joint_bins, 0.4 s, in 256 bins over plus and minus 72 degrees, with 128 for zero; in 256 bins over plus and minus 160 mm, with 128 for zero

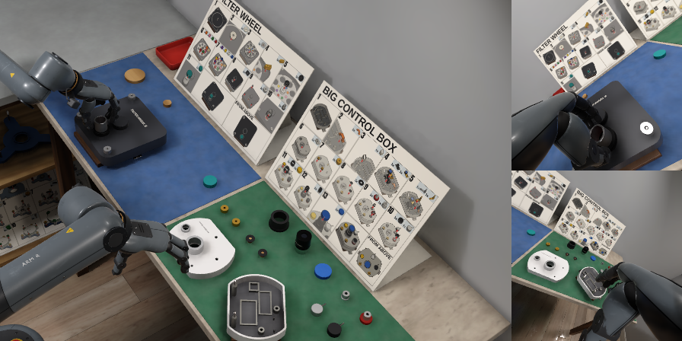R joints 78 120 -64 120 -78 61 -156, 465 -317 1095, 0 0 -100, 100 0 0, 96, tips 17 -13 122, 29 106 123, 6 107 125, -18 107 121. L joints 24 88 -30 144 48 -81 85, 482 261 951, -1 0 -100, -94 -33 1, 42, tips 17 -17 124, 26 -76 125, 6 -76 124, -13 -40 66. Torso joints 597. Base. Camera 291 -1117 2180, 30 64 -71, 93 -35 8

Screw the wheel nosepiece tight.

128 128 128 128 128 128 128 255 128 128 128 128 128 128 128 128 128 128 128 128 128 128 128 128 128 128 128 84 128 122 128 127 133 128 128 132 128 128 128 128 128 128 128 128
